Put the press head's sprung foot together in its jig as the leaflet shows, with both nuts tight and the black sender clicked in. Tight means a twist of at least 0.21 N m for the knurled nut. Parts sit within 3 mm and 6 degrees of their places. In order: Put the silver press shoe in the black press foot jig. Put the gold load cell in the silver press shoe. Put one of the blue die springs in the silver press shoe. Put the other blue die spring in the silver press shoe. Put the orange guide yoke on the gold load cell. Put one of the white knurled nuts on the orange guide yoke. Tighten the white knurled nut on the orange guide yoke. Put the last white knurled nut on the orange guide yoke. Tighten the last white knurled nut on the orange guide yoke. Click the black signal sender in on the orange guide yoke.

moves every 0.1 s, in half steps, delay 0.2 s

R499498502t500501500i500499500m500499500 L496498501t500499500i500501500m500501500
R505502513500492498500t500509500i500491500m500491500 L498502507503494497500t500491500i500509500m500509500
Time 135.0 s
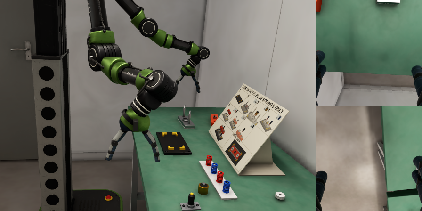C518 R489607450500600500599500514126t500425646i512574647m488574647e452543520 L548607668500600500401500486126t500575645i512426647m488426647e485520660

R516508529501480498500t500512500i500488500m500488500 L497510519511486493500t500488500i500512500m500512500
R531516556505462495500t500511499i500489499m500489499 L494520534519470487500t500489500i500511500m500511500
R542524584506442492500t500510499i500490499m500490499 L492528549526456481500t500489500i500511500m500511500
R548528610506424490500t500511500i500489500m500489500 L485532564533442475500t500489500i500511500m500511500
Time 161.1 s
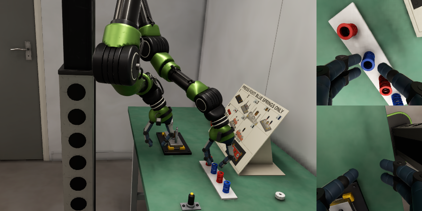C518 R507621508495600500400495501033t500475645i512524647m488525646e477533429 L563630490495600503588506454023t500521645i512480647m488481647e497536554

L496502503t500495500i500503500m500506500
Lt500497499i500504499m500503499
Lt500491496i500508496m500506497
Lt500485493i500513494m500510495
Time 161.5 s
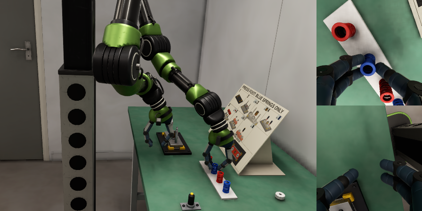C518 R507621507495600500400495501033t500475645i512524647m488525646e477533429 L563633490495600503588506454014t500517646i512485648m488486647e498535553

L498486502t500484493i500513495m500511495
L498460500i500513495
L492436512498498500500t500486494
L482422532500494500500
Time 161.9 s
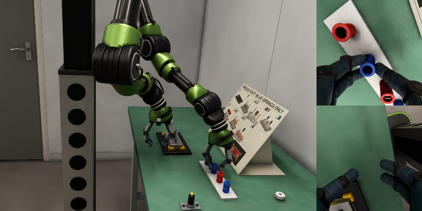C518 R507621507495600500400495501033t500475645i512524647m488525646e477533429 L563633490495600503588506454011t500515645i512486646m488488646e498536553

R505498495500502500500 L465428569500488500500
R523498483500506500500 L447442605500482500500
R542498467500510500500 L437458626500478500500
R558498455500514498500 L436466624500478500500
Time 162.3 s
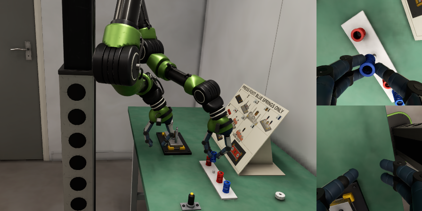C518 R508621507494600500400494501033t500475645i512524647m488525646e476533429 L560621495495600503590506457011t500515645i512486647m488488646e490541562

R566498447500516498500 L442472612500480500500
R572498444500516498500 L446474603502482502500
R577500441500518498500 L450476601502482502500
R581500438500518498500 L451476598502482502500
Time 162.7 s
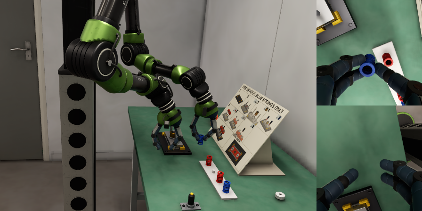C518 R517621500494600500401494509033t500475645i512524647m488525646e457532436 L550614516495600501595505469011t500515645i512486647m488488646e474547580

R588498432500520498500 L447476607500482500500
R600498422500522498500 L440472621500478500500
R612496413500524498500 L432470635500476500500
R621496405500526498500 L431468639502474502500
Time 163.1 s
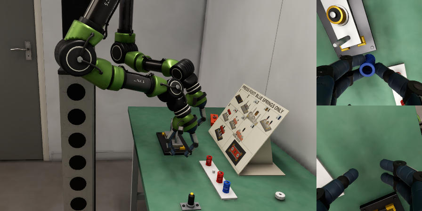C518 R531621489494600501402494520033t500475645i512524647m488525646e443535459 L541610533495600501598505479011t500515645i512486647m488488646e461547592

R621498403498526498500 L437470626502478502500
R617498406498526498500 L449476597502482500500
R603498417498522500500 L467484564502488500500
R579498436500518500500 L482492532
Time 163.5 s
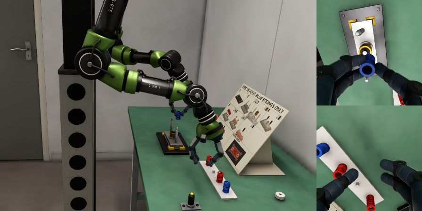C518 R551621474495600503406494534033t500475645i512524647m488525646e454542479 L529604557494600500600506494011t500515645i512486647m488488646e441542603

R553498458500512500500
R526500480
hold
R500498500
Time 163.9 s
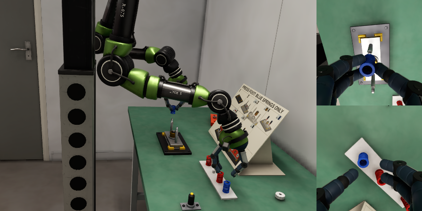C518 R566621461495600503411494545033t500475645i512524647m488525646e470546481 L525602566494600500600506499011t500515645i512486647m488488646e433539604

hold
hold
R500518500498500500500 L500516498500500502500
R500536500t500503500i500496500m500496500 L500534498503500504500
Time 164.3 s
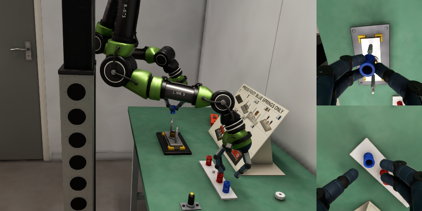C518 R568621460495600503411494546033t500475645i512524647m488525646e472546481 L525602566494600500600506499011t500515645i512486647m488488646e433540604

R500554500t500504500i500495500 L500556498503500504500
R500558500t500504500i500495500m500496500 L500568498
R500546500t500504500i500495500m500496500 L498578498
R500530500500500498500t500504500i500495500m500496500 L498582498
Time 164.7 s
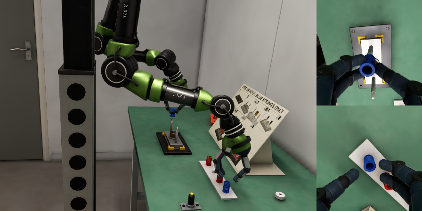C518 R568626460494600502411494546028t500477645i512522647m488522646e473547481 L525607565493600501600507499011t500515645i512486647m488488646e435540604

R498514500t500504500i500495500m500496500 L498574498
Rt500504500i500495500m500496500 L498560500500500500500
Rt500504500i500495500m500496500 L498540500
Rt500499500i500500499m500496500 L498522500t500490496i500510496m500508497
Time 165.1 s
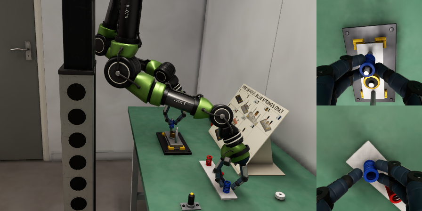C518 R568633460495600502411495546018t500482645i512516647m488518646e475547480 L525621565492600502600508499011t500515645i512486647m488488646e438541603

Rt500502499i500498499m500498499 L500510500t500497499i500504499m500503499
Rt500509497i500493498m500494498 Lt500501500i500499500m500499500
Rt500515494i500489496m500491496 Lt500502500i500498500m500498500
Rt500511496i500492497m500493497 Lt500503500i500497500m500497500
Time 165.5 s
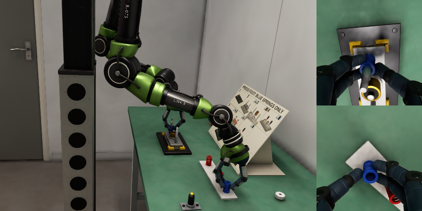C518 R568633460495600502411495546016t500482645i512514646m488515647e475547480 L525627565492600502600508499011t500515645i512486647m488488646e439542602

Ri500492497m500492497 Lt500504500i500496500m500496500
L498500500t500506500i500494500m500492500
Lt500504501
Li500497500m500496500
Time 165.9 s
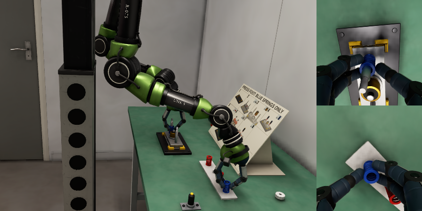C518 R568633460495600502411495546012t500485644i512513646m488515646e475547480 L525627565492600502600508499018t500519645i512482647m488484646e439542602

Li500499500
hold
hold
R498476500 L498476500
R496452503 L498452502500496500500t500504500i500497500m500496500
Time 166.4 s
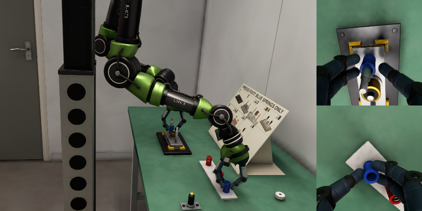C518 R568633460495600502411495546012t500485644i512513646m488515646e475547480 L525627565492600502600508499027t500523646i512478647m488478647e439542602

R491430516500498500500 L497436513500484500500t500512500i500488500m500488500
R481424537500494500500 L495438526500470500500t500514500i500487500m500486500
R464436571500488500500 L493460546500444500500
R450452601500482500500t500511496i500491497m500490497 L495482562500422500500m500495500
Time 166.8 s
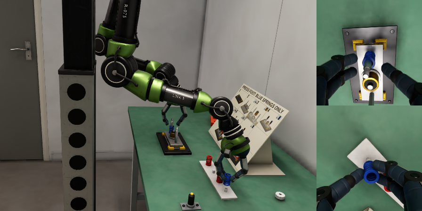C518 R567625462495600502411495546012t500485644i512513646m488515646e472546481 L525619566492600501600508505041t500530646i512471647m488472647e437541603

R438466623500478502500t500512495i500490496m500489496 L503498571500398500500
R432470635500476502500t500514494i500488495m500488495 L513502573502384500500
R431470639502476502500 L525504568502374500500
R431470639502476502500 L532504565504372499500
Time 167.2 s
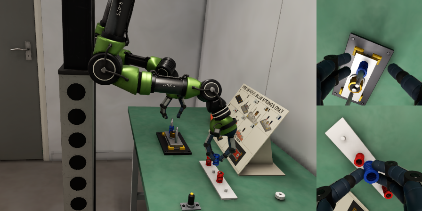C518 R558616480495600501407495536011t500485644i512513646m488515646e462544477 L524616577492600496585509552055t500537646i512465647m488464647e434541600

R431470639502476502500i500489496 L535504558504376499500
R433470639502476502500 L536504554504382501500
R431470639502476502500 L539506551502382502500
R431470639502476502500 L542506553502378500500
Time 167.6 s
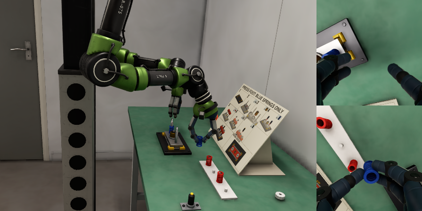C518 R546610504495600500402495522011t500485644i512512646m488514646e460542463 L529617588498600492526508596056t500537646i512464647m488464647e442544593

R435472636502478502500 L546506554498374492500
R439474625502480502500 L548504553495374485500
R452480600500484502500 L548504551493376475500
R464484571500488502500 L547504547489376470500
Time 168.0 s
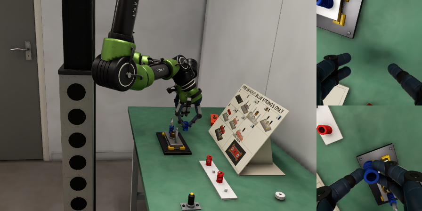C518 R535605528495600499400495508011t500485644i512512646m488514646e471544457 L537618597506600493453509588056t500537646i512464647m488464647e456547588

R478492539 L544504544489376470500
R489496515502496502500t500511496i500490496m500490496 L543504540486378472500
Rt500509497i500492497m500492497 L542504536484380481500
L546502533481382488500
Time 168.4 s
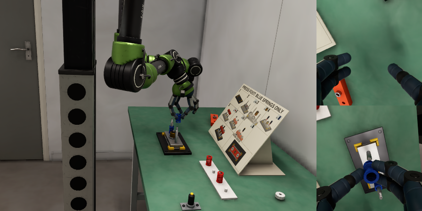C518 R529603540495600499400495501011t500485644i512512646m488514646e479546462 L546619606527596499408526530056t500537646i512464647m488464647e463547586

L546502533479382496500
L548502535477380505500
L553502536475380516500
L555502537472380524500
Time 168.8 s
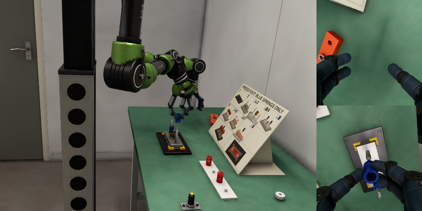C518 R529603540494600500400494500012t500485645i512512646m488514646e479546462 L555620612530595510415532459056t500537646i512464647m488464647e470547588

L560502541471380527500
L560502542475378526500
L560502542481374516500
L557502539489372506500
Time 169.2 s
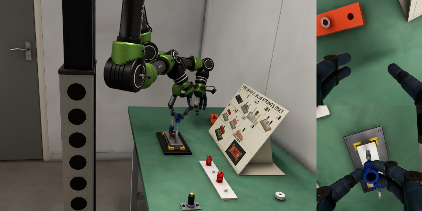C518 R529603540494600500400494500012t500485645i512512646m488514646e479546462 L565621619509599509464511407056t500537646i512464647m488464647e487545595

R496498499 L555502537496372501500
R496498499 L555502536498372498500
L557502537500374498500
L556502535502376498500
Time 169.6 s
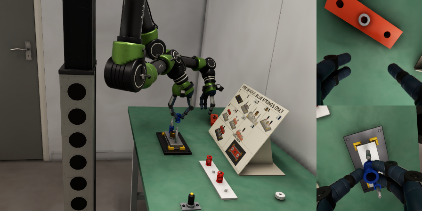C518 R529603540494600500400494500012t500485645i512512646m488514646e479546461 L575621626497600504540505408056t500537646i512464647m488464647e495542602

L550504532502388498500
L542502526503406497500
L531500520503430495500
L521498512504454497500
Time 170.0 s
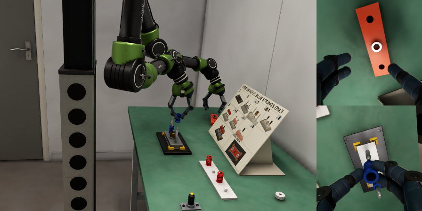C518 R529603540494600500400494500012t500485645i512512646m488514646e479546461 L585622633495600500591505459056t500537646i512464647m488464647e497541602

L509500506502474498500
hold
hold
hold
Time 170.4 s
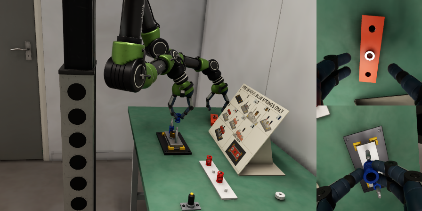C518 R529603540494600500400494500012t500485645i512512646m488514646e479546461 L589622635496600500599504485056t500537646i512464647m488464647e499541602

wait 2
L498496498
L497496496
hold
R500500498
hold
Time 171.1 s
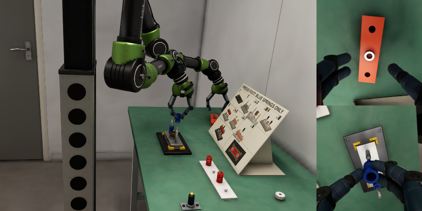C518 R529603540494600500400494500012t500485645i512512646m488514646e479546461 L589622635497600500599503486056t500537646i512464647m488464647e498541602

hold
R498498498
R497506496 L498512498
R497522496498500500500 L496534501502500500500
R497544496 L496556501t500495500i500505500m500505500
R500562498 L498572500
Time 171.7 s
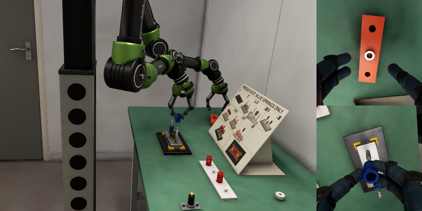C518 R529603540494600500400494500012t500485645i512512646m488514646e479546461 L589623635497600500599503486056t500537646i512464647m488464647e498541602

R500574498 L498568498t500495500i500505500m500505500
R498580498t500510496m500491496 L498550498t500495500i500506500m500505500
R498576498t500512495i500491497m500490496 L498528498t500494500i500506500m500505500
R498564498t500513494i500490496m500489495 Lt500494500i500506500m500505500
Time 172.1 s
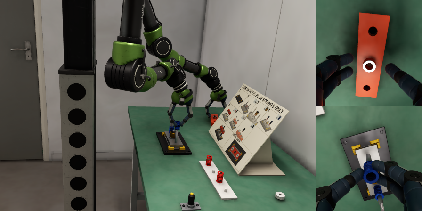C518 R529613540494600499400494500012t500485645i512512646m488514646e479546462 L589634635496600501599504486047t500533646i512469647m488469647e503539604

R498546498t500514494i500489496m500488495 Lt500497500i500502500m500505500
R498528498 Lt500496499i500503499m500503499
R498514498t500507498i500494498m500494498 Lt500490497i500508498m500507498
Rt500499500i500500501m500499500 Lt500484495i500513497m500511497
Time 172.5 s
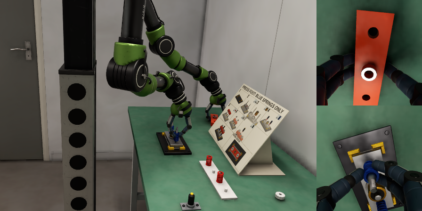C518 R529625540494600498400494500011t500485644i512512646m488514646e480546464 L589638635497600501599503486039t500529646i512473647m488473647e506538605

Rt500498500i500502500m500501500 Lt500482494i500514496m500512497
R498500498t500498500i500503500m500503500 Lm500513496
Rt500497500i500504500m500504500 Li500514496
Rt500495500i500508500m500506500
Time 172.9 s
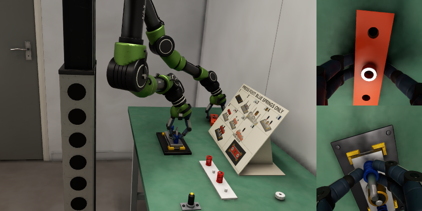C518 R529627540494600499400494500014t500483645i512514647m488515646e480546465 L589638635497600501599503486036t500527645i512474647m488473646e506538605

Rt500495500m500504500 Lm500513497
hold
hold
Rt500499501
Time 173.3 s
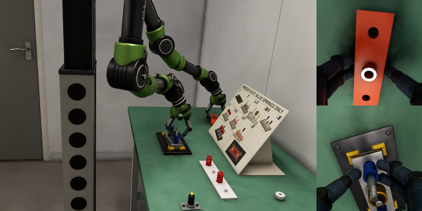C518 R529627540494600499400494500025t500479645i512520647m488521646e480546465 L589638635497600501599504486036t500527645i512474647m488474646e506538605

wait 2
R500474498 L498476498500504500500
R500446498 L495454497500508500500
R501416494 L486440491500524500500
R502406481500502500500t500496500i500504500m500505501 L472444481500544500500
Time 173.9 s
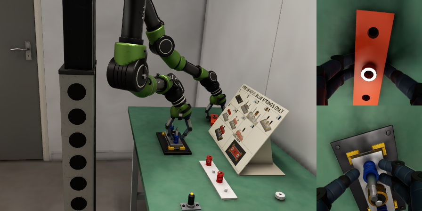C518 R529626540494600499400494500028t500477646i512522647m488521646e480546464 L588638635496600501599504485036t500527645i512474647m488473647e505538605

R509424447500504500500t500494500i500506500m500507501 L457458472500574500500
R520456412500508500500 L446468466500596500500
R539490377498512500500m500504500 L438476460500614500500
R560508360500514498500 L433480455498624500500
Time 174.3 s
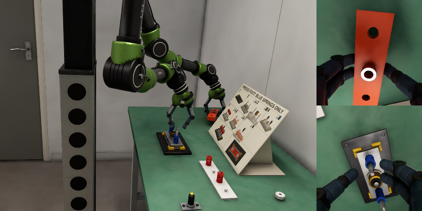C518 R530611537494600499400494501035t500473646i512525647m488525647e477545460 L584629632497600502592504462036t500527645i512474647m488473647e497541602

R581520360500516498500i500501500 L433480453498630500500
R597524367500516498500 L432480451498630502500
R611524376500516498500 L432480449502630500500
R622524382499516496500 L432480449509628496500
